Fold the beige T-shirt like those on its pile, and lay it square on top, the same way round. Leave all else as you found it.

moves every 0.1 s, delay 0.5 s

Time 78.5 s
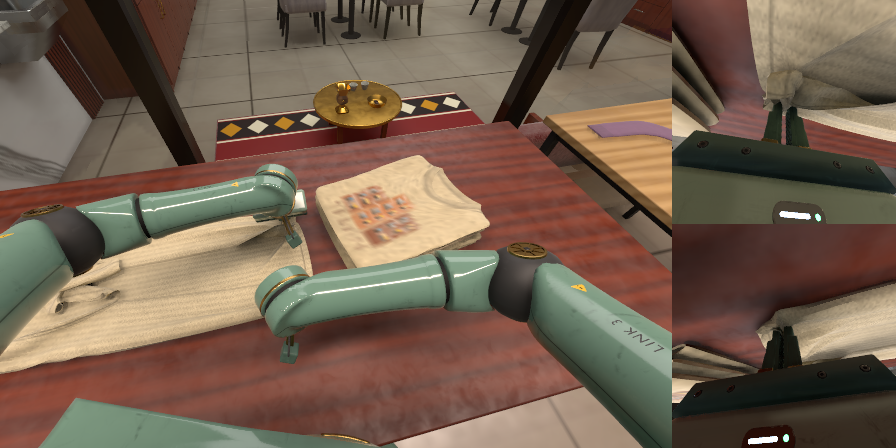C552 R479638308491588546402501478003e557580286 L468638359490588546402500479007e411576298 E508552

hold
hold
hold
hold
hold
hold
hold
hold
R500503500
hold
R500502500
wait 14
R500503500
hold
R501502500
hold
hold
hold
hold
hold
R500503500
hold
R500502500
hold
hold
hold
hold
hold
hold
hold
R501496500499500499500 L500498499
R501490501 L501492499499500501500
R501486501 L501486500
R502484500 L502483501500500500495
R504482501 L502481501500499500500
R505481501500499500500 L503481501500498500500
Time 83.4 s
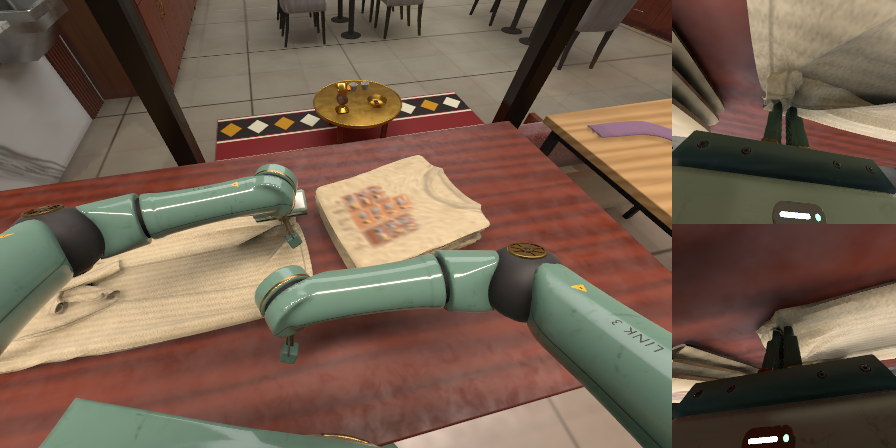C552 R480637308491588546402501478003e557579286 L468637359490588546402500479007e411576298 E508552

R507479501501498500500 L503480500501498500500
R508478502502497500500 L503477500502497501500
R509477502502497500500 L503476500502496501500
R510476502502497501500 L504476500502496500500
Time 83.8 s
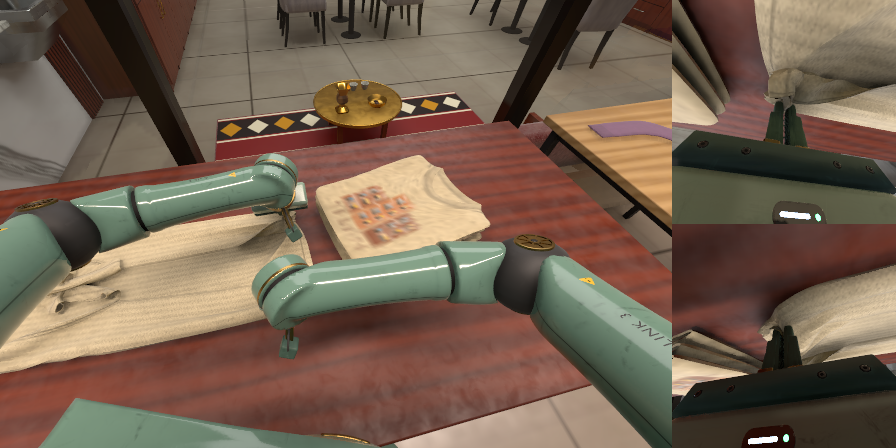C552 R481630309491589545402501478003e558576288 L469631359489588546402499478004e411574299 E508552

R511476502502496501500 L504476501502496501500
R511476503502496500500e515483505 L505476501502496501500
R511476503502497500500 L506475500502497501500
R511474502501497500500 L506474500502497501500
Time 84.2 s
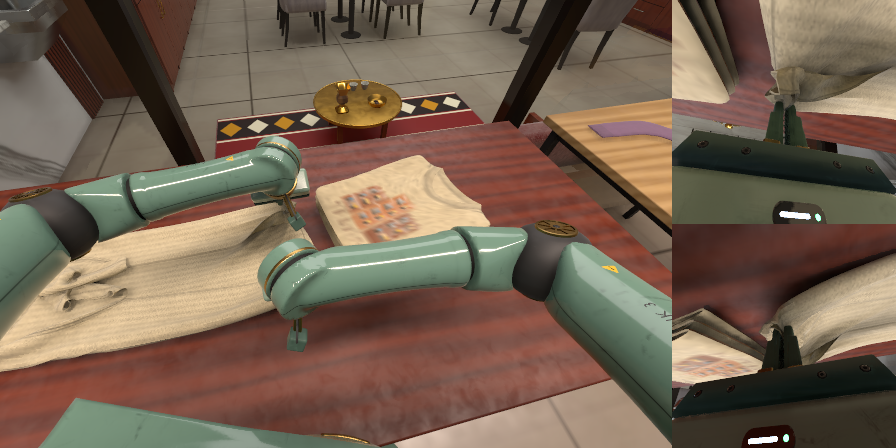C552 R484621309489588547403501474003e563572290 L470621359487587547403499474004e412571301 E508552

R513473503501497500500 L507473501501496501500
R514472504502497500500 L508472502501496500500e510482510
R513473504502497501500 L508472502502497500500e509482509
R512474504501497501500 L507473502502497501500
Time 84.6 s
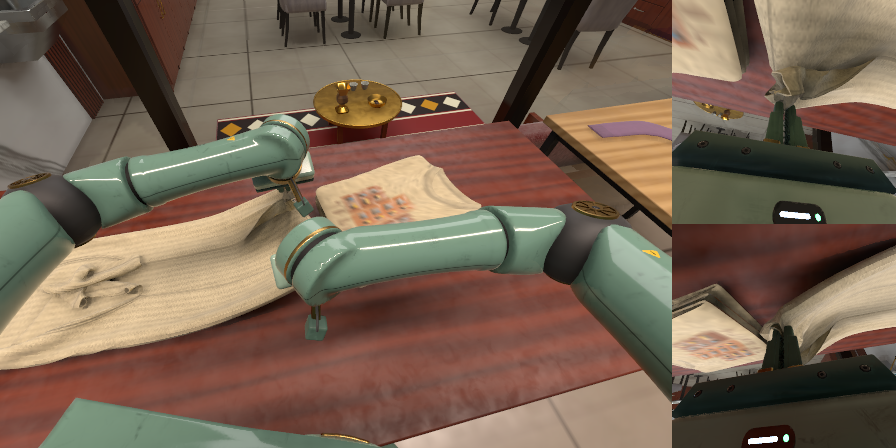C552 R489610311485586549405501469003e569566292 L472611360484586549405499469004e414567303 E508552

R511476504501497500500 L507476501501497501500
R510478503502498500500 L507479501501498501500
R509481502 L507481501501498501500
R508482502501499500500 L506482501501498500500
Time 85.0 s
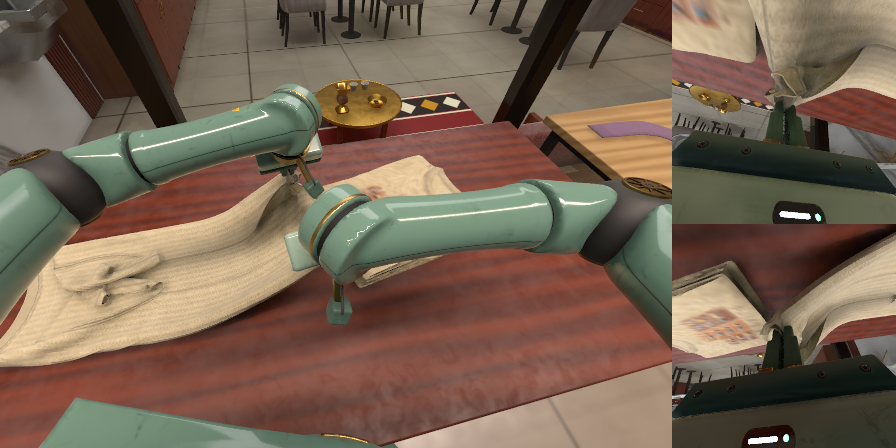C552 R494600312483585550406501465003e575560293 L475600360481584550406500465004e417562306 E508552

R507484502501498500500 L505484501501499500500
R506486501 L505486501501499500500
R506488501 L505488501
R505490501500499501500 L504490501501499501500
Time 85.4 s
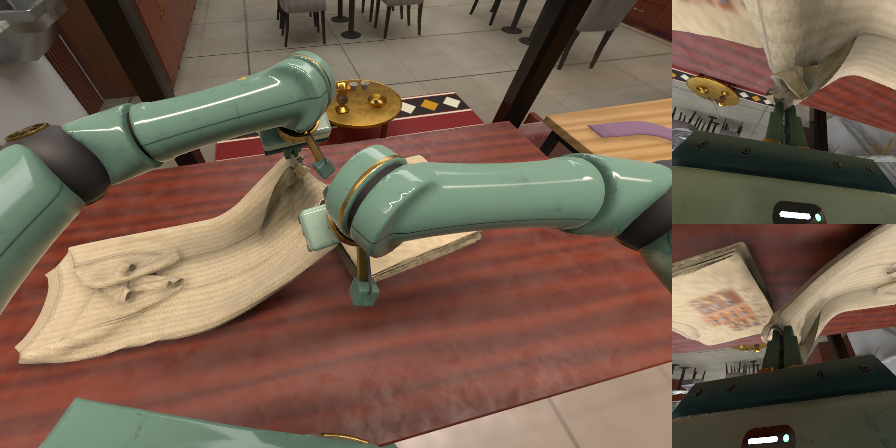C552 R499589314480583551408501462003e582552293 L479589361478583551408499461004e422554310 E508552

R502494501 L502493500
R501498500
hold
hold
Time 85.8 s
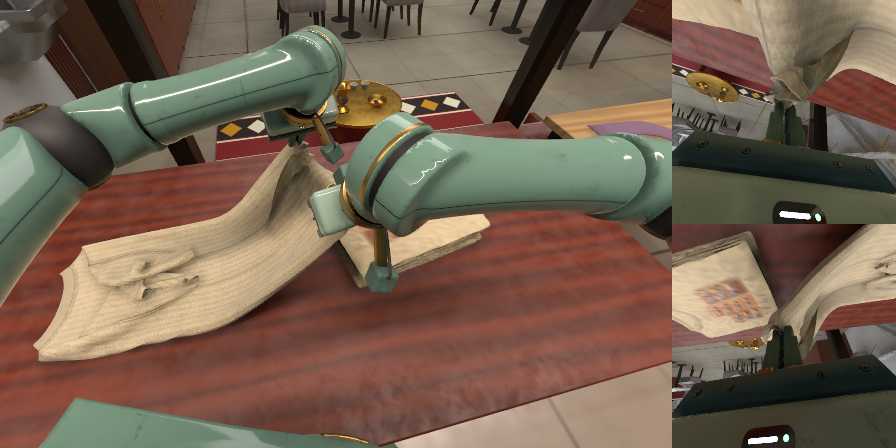C552 R502582315479583552408502460003e585548292 L481583362477583552408500460004e425550311 E508552

hold
hold
hold
hold
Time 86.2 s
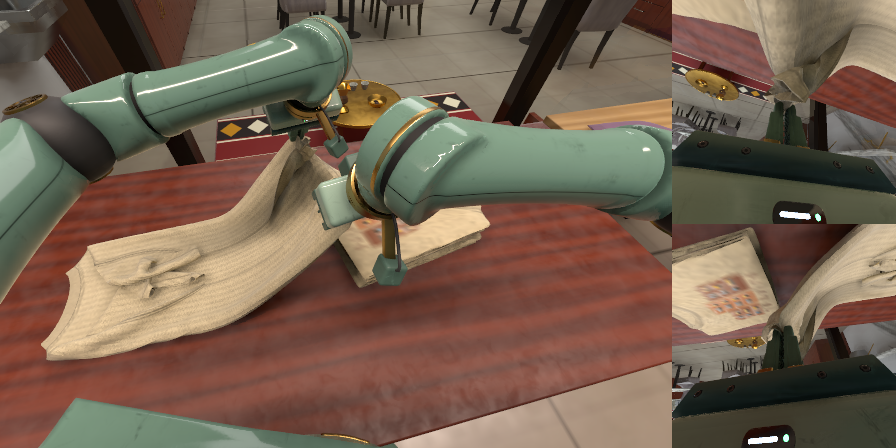C552 R503581315478583552409501460003e586547292 L482581362476582552409499459004e426548311 E508552

hold
B500499500
B502494500
B507485499
B511475499
B515465500
B518457500
B520453499
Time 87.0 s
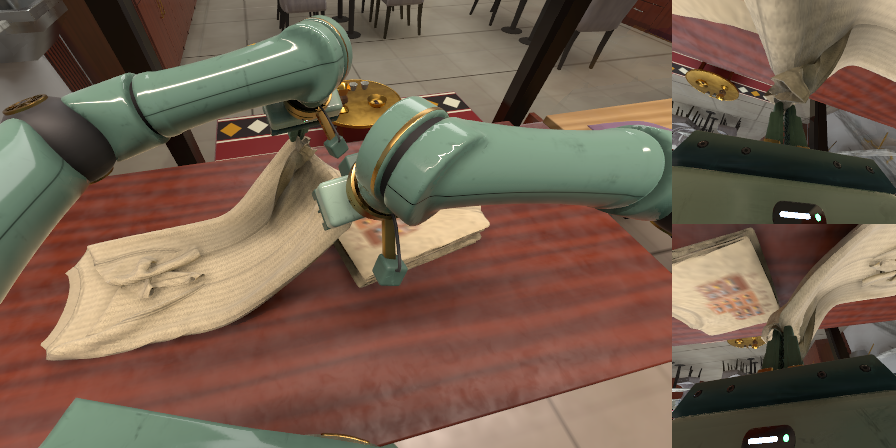C552 R503581315478583552409501460003e587547292 L482581362476582552409499459004e426549312 E508552

B522450499
B522450500
B520454500
B517460499
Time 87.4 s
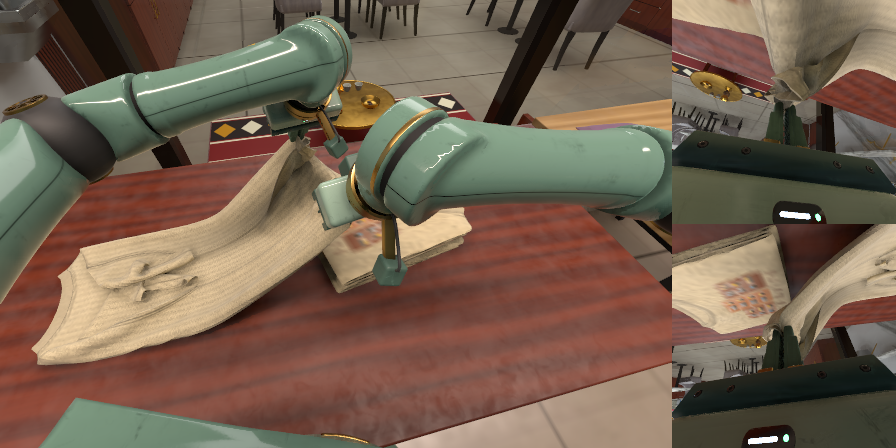C552 R503581315478583552408501460003e584547291 L482581362476582552409499459004e423549311 E508552

R498499498501500499500 B514467499
B510477500
B505489500
L497500499500500499500
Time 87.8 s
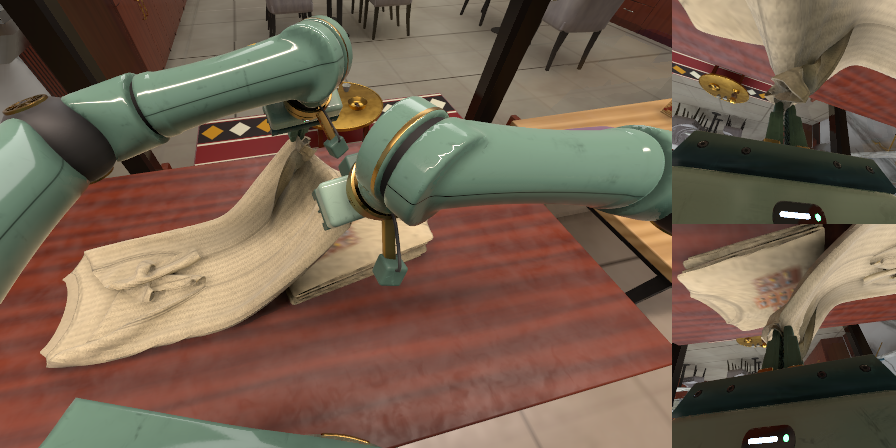C553 R503581315478583551409500460003e586547292 L481582362476582552409499459004e425548311 E508552

hold
hold
L502499500
hold
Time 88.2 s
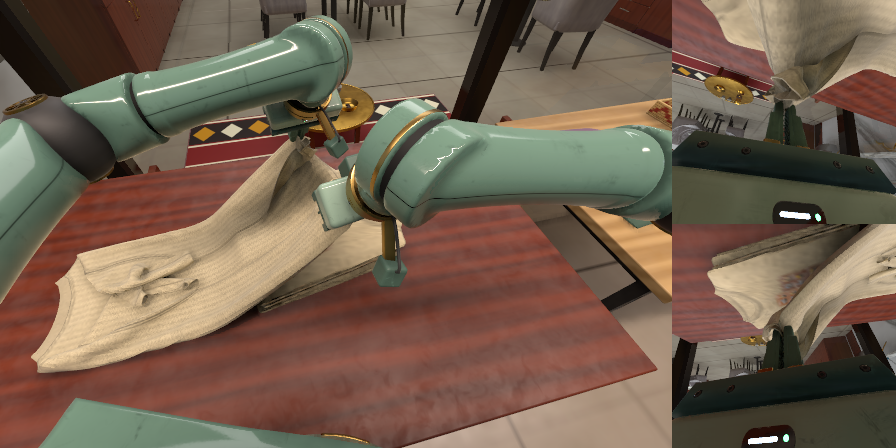C553 R502581315478583552409501460003e585547292 L481581362476582552409499459004e425548311 E508552

hold
hold
hold
hold
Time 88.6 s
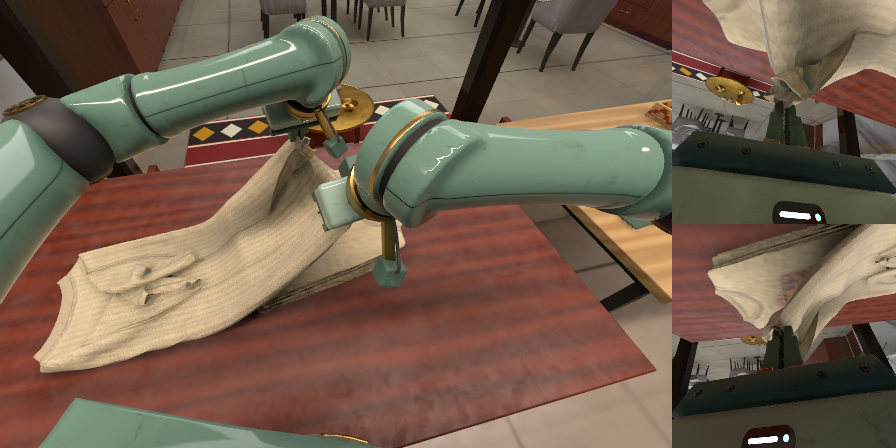C552 R503581315478583552408502460003e586547292 L481582362477582552409500459004e425549311 E508552

hold
R502503503 L502502503
R505506506501499500500 L505504506501499500500
R507508507 L507506507
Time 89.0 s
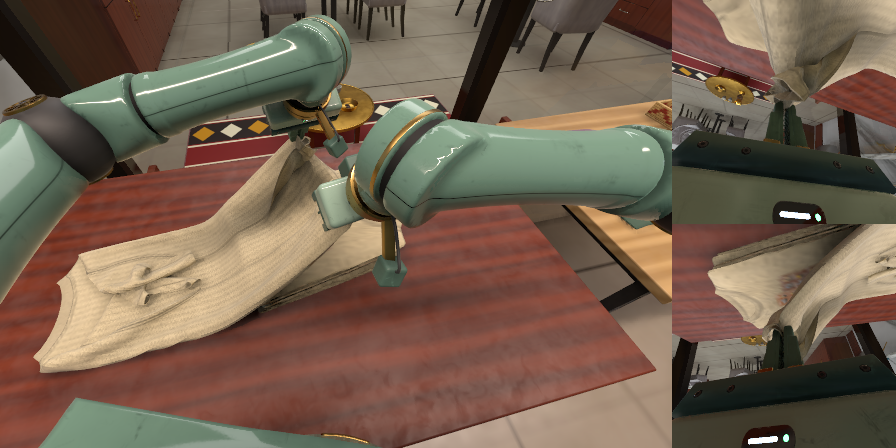C552 R503581315478583552408502460003e586547292 L482581362477582552409500459004e425549311 E508552

R507508507 L506507507
R507510508 L507510507
R507512508500500501500 L508512508
R509514508 L509514509
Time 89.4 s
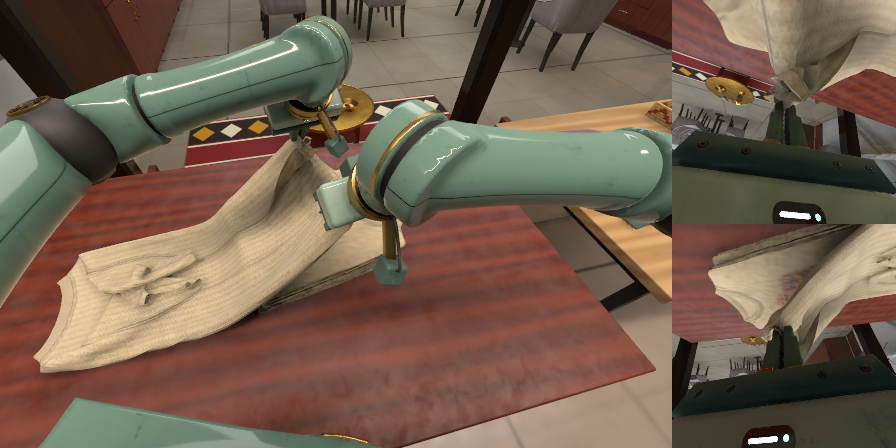C552 R504583316478582552409502459003e588549291 L483583364476582552409500459004e427549312 E508552

R510515509 L510515509
R510516508 L510516508
R510516508 L510516508
R510517508 L511516508
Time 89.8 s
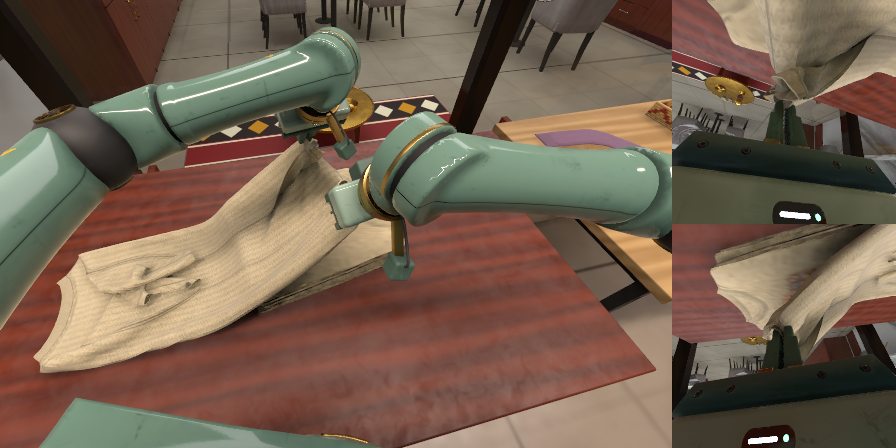C552 R507587320478582552409501459003e591554289 L486587367476582552409500459004e431552312 E508552

R511517509 L510517508
R510517508 L510517508
R510517507 L510517507
R510518507 L510518507
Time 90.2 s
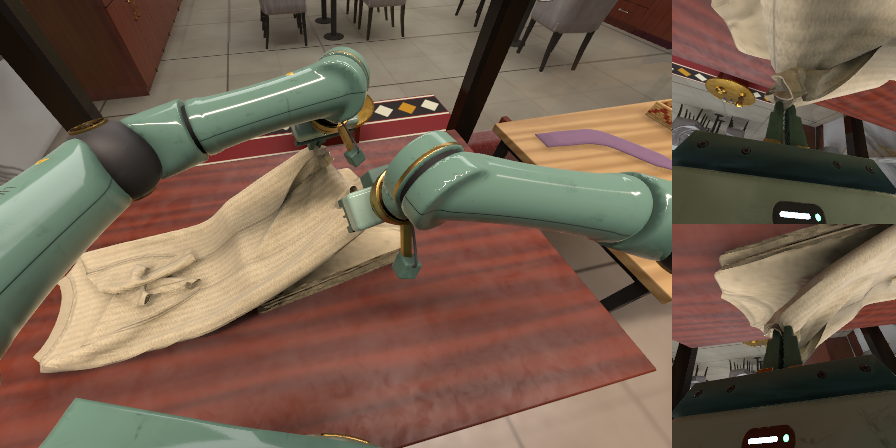C552 R511594324477582552409501459003e595560286 L490594371476582552409500459004e437556311 E508552

R510518508 L511518507
R511518508 L510518508
R510518507 L510517508
R509517506 L509516506
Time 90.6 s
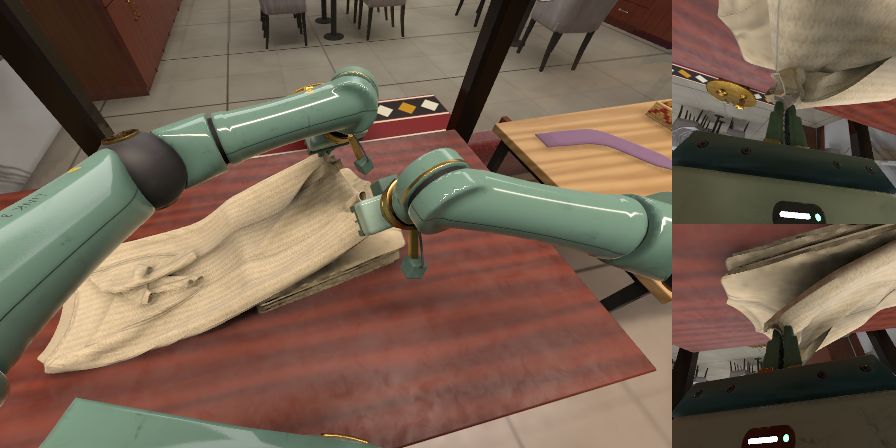C552 R516602328477582552409501459003e598565282 L495602375476582552409499459004e444559311 E508552

R508515505 L508514505
R508513505 L508513505
R507512504 L508511504
R507511504 L507510503
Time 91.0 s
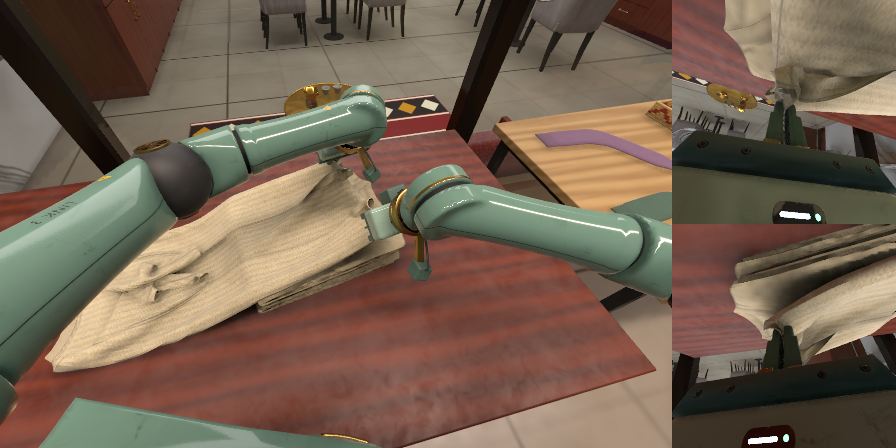C552 R520611332477582552409501459003e601569279 L499611379476582552409499458004e452561309 E508552

R506510503 L505510503
R505509503 L505509503
R504507502 L504507502
R503504501 L503504501
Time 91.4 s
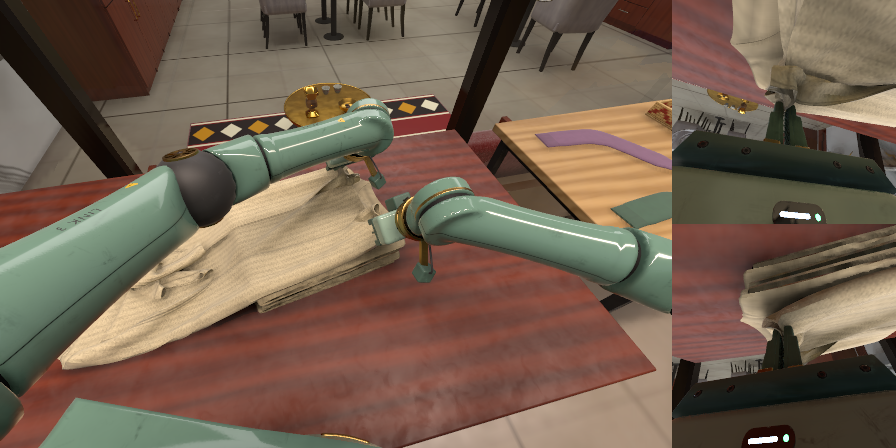C552 R524617334477582552409501459003e602572276 L502617381476582552409500459004e459563307 E508552

hold
hold
hold
hold
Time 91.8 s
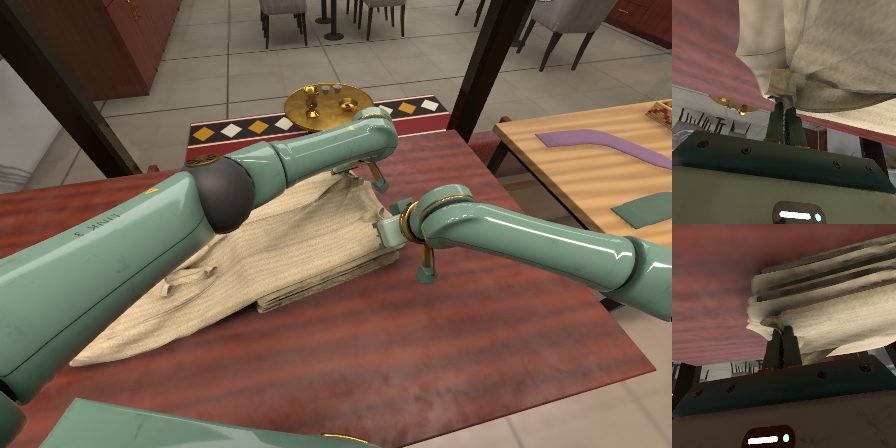C552 R526621335477582552409501459003e603573275 L504621383476582552409500459004e464563305 E508552

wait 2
R502499500 L502500500
R505499500500500499500 L505500500
R506499501 L506501500
R505500501500500500514 L506501500500501500514
R503501500500500500511 L503501500500501500510
R501501499500500500512 L501501500500500499513
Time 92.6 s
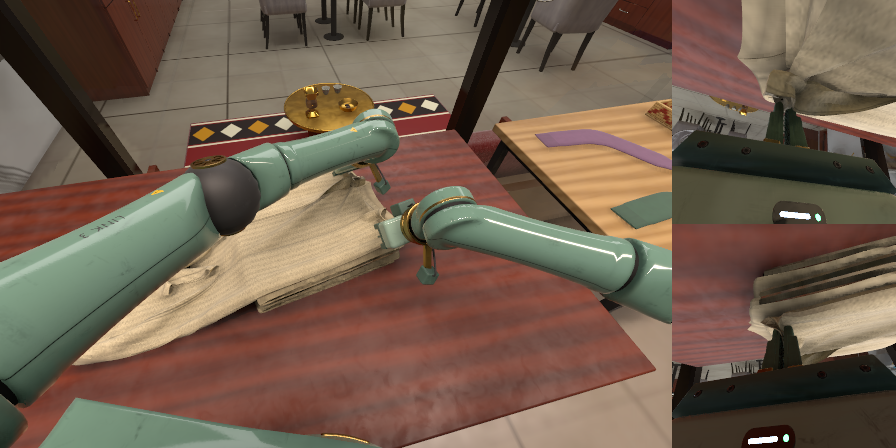C552 R526622336477582552409501459003e603573274 L505621383476582552409500459004e466563305 E508552

hold
L500500499500500500500
hold
R500500500500500500512 L500499500500500500512
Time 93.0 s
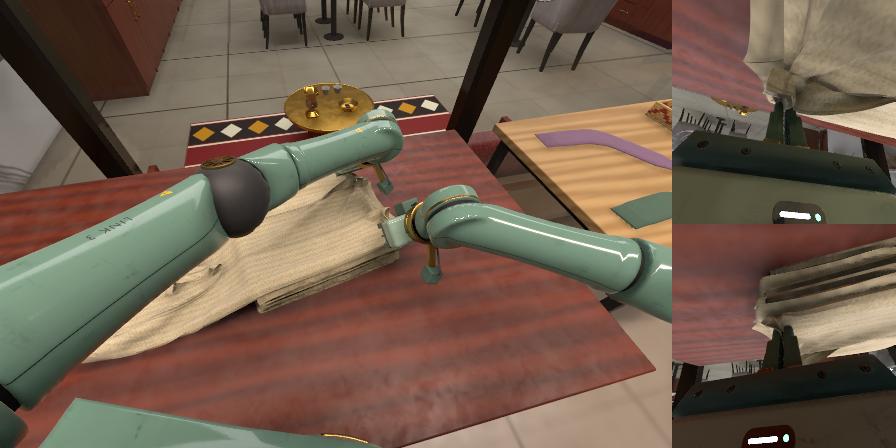C552 R528622336478582552409501459017e604573274 L507622383476582552409499460018e469563304 E508552

R500499500
R500497499 L500497499
R500491497499500500500 L500491498
R500485496498500499500 L500485496498500499500
